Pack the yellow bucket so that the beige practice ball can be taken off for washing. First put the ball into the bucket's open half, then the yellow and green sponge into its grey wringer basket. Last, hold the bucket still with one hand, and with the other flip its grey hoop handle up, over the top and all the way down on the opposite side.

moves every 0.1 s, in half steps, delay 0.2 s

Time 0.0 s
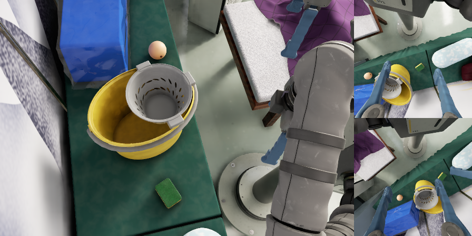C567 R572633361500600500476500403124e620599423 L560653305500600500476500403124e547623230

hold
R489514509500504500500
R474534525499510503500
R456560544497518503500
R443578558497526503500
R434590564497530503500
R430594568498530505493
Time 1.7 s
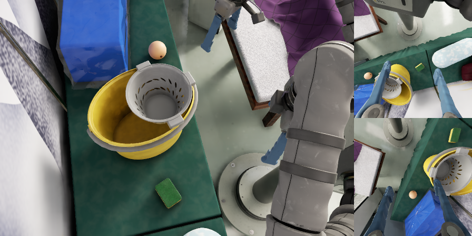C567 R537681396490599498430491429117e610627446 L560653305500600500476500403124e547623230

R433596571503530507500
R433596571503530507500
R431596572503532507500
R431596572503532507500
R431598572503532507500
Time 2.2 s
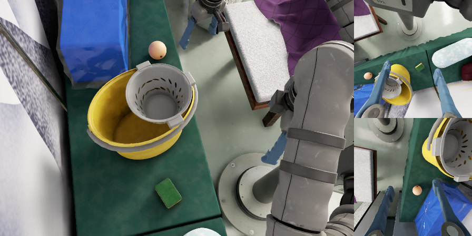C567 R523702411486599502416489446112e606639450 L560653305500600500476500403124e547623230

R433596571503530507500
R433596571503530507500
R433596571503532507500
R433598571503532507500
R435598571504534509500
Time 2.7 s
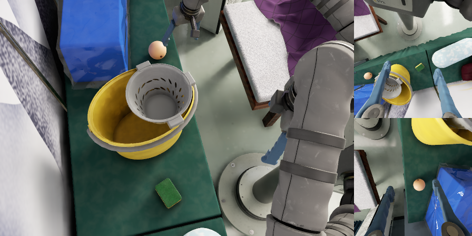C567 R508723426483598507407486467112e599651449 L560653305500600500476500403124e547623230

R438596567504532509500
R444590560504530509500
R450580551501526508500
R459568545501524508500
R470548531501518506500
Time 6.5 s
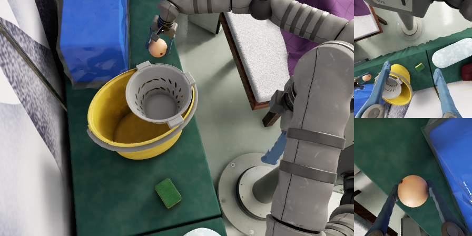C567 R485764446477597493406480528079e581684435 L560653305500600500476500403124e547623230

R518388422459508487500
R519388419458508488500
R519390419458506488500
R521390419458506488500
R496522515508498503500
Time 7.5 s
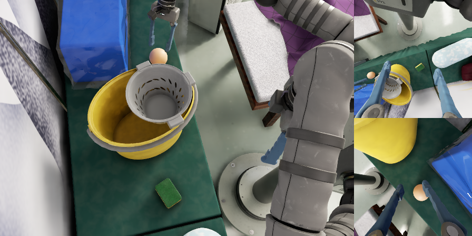C567 R489738429483592464408498539055e582673438 L560653306500600500476500403124e547623230

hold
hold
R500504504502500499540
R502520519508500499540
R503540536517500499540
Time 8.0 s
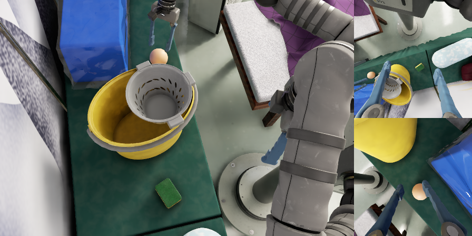C567 R489738429483592465408498539055e582673438 L560653305500600500476500403124e547623230

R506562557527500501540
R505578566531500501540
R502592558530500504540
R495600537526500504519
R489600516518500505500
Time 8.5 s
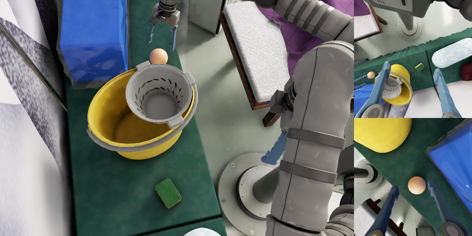C567 R490747438483596477408493538095e583676438 L560653305500600500476500403124e547623230

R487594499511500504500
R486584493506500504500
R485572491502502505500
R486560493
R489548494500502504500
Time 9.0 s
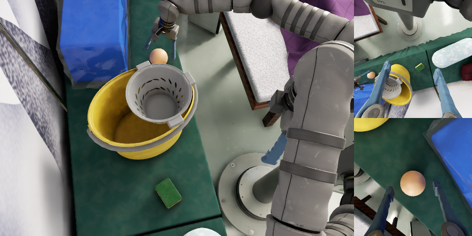C567 R488768442480597489408486537114e581686435 L560653305500600500476500403124e547623230

R492530497
hold
R500504500
R500502500500502500460
R500502500500500500460
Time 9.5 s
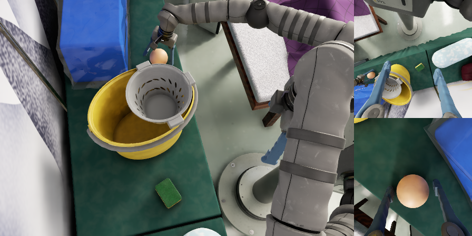C567 R486777440478597489409483537114e579692430 L560653305500600500476500403124e547623230

R500500500500500500460
hold
hold
R500500500500500500460
R500500500500500500477
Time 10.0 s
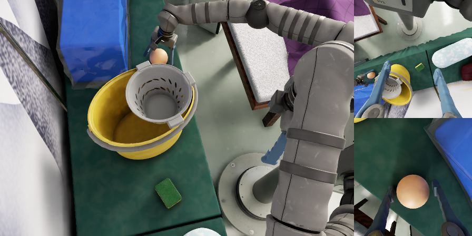C567 R486777440478597489409483538098e579692430 L560653305500600500476500403124e547623230

hold
hold
hold
hold
hold
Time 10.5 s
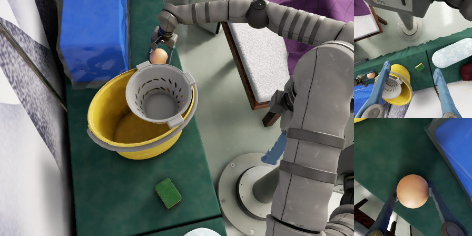C567 R486777440478597489409483538077e579692430 L560653305500600500476500403124e547623230

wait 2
R501476493495502498500
R505450487488504497500
R509418476478504495500
R515398465471504493500
R519386454465504491500
R521380445463504490500
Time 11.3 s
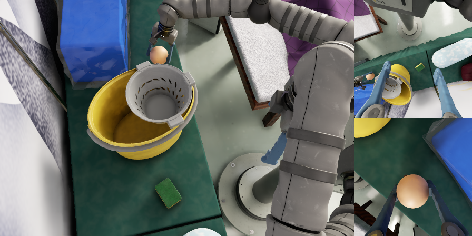C567 R487768438479596482410488541077e580688433 L560653305500600500476500403124e547623230

R524380437462504488500
R525380432462504488500
R526380431459504487500
R526378430459504487500 L497500503500498500500
R526380431459502487500 L480504518505492502500
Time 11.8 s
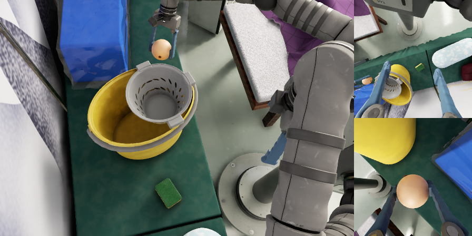C567 R491743425485590458411506545077e583678438 L560653305500600500476500403124e547623230

R526380431459502487500 L457508537511482504500
R526382430459502487500 L433512556518472505500
R526382430459500487500 L417514570522466505500
R523384424461498487500 L408516578525462506500
R521388420461498487500 L406516579525460506500
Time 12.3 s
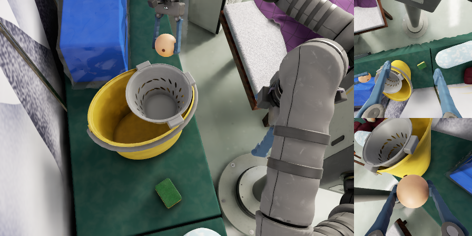C567 R497718411491575434413526542077e585672441 L553655312498600507487506401124e545625232

R517394409460496485500 L404516580526460508500e468540536
R511404403458496484500 L404516580526460508500e468542536
R502418392458494484500 L402516581526460508500e469542538
R496434383457494482500 L404518580526460508494e471542539
R494452382457494482500 L404518580526460508500
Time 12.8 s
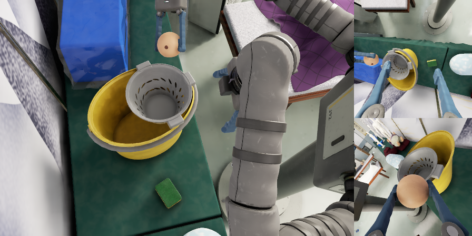C567 R500695392499553415417546530077e584669440 L532658329489597522515524404124e539633240

R492466383459494481500 L405520577526462508500
R490476393461494482500 L409524576524464509504
R489482402466494482500 L415528571521466508494
R491488416469496483500 L427530561518470507500
R494492433475496487500 L441530550515474504500
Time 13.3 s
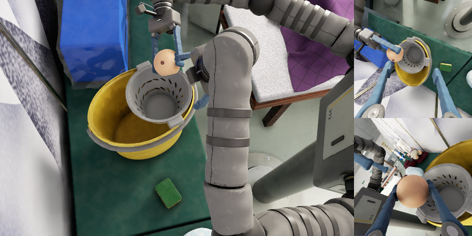C567 R499686367509526404423563510077e577676431 L512663345477591534539540417118e533641249

R497496458483498492500 L462520532511484504504
R497496479
L494502505
hold
hold
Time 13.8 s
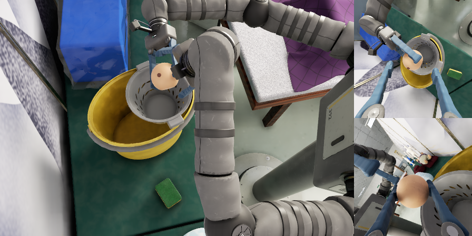C567 R498684356513511401428569499077e573682424 L502667354469588537549548427112e531647255

hold
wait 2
L495520509
L488542516e490532513
L481562526
L476570530
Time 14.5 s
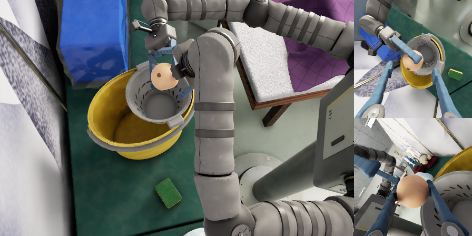C567 R498684356513511401428569499077e573682424 L502669354469587537549548427112e530647255

L477566528
L478560525
L483550521
L486540517
L491524510
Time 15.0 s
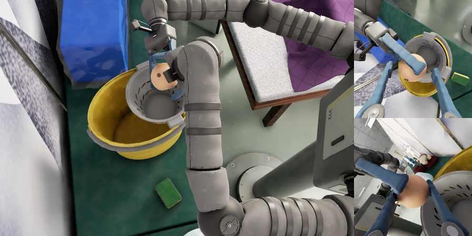C567 R498684356513511401428569499077e573682424 L497682360469588537549548427112e528656259

L495512504
hold
L500502500500500500460
L500500500500498500460
L500500500500500500460
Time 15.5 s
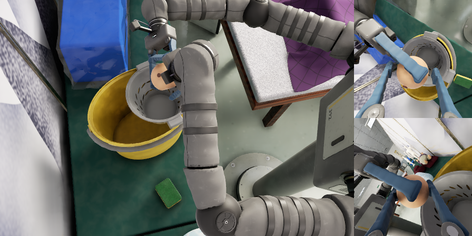C567 R498684356513511401428569499077e573682424 L496687362469587537549548427112e528659260

hold
hold
L500500500500500500460
L502502499499500498481
hold
hold
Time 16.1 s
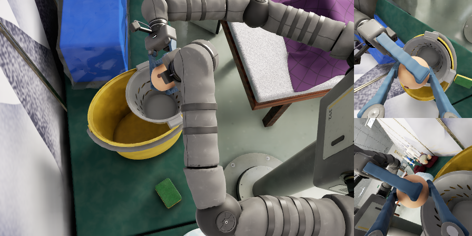C567 R498684356513511401428569499077e573682424 L495687362469587537549549427073e528659260

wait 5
R499498503500500500535
hold
hold
hold
hold
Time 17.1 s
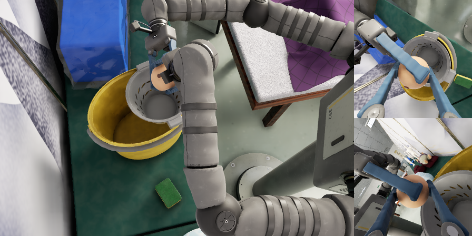C567 R498684356513511401428570498077e573682424 L495687362469588537549548427072e528659261

hold
R498500516
R495496544
R494494564503498501500
R496492570
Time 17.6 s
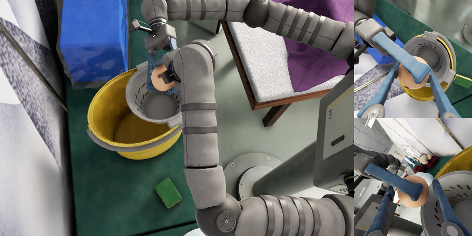C567 R498684357513511401428570498112e573682424 L496687362469588537549548427072e528659260

R500492564503496501500
R503494560500494500500
R509490559501494502500e467466436 L491500495502496499500
R520478565502496504500e483470466 L471504484499490494500
R527470571502498505500e501474502 L446508472500482489500
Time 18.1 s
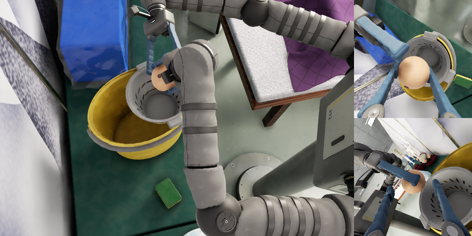C567 R497683371514512402428569498112e569676418 L496687362469588537549548427072e528659260

R524472575502502505500e511478526 L423512460499476483500
R516480561502504505500e511484526 L408516451500470480500
R508488538e507490516 L402520447500466480500
L405522448501466482500
L414524451500468485500
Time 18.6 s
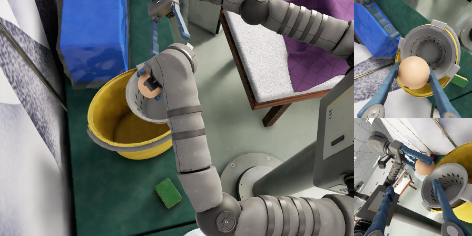C567 R501678386514514402426567499112e569671417 L484689356473590533563543435072e528659260

L426526456501472487500
L440526463501476488500
R501500502500500500500 L452522471500480491500
L472514482
hold
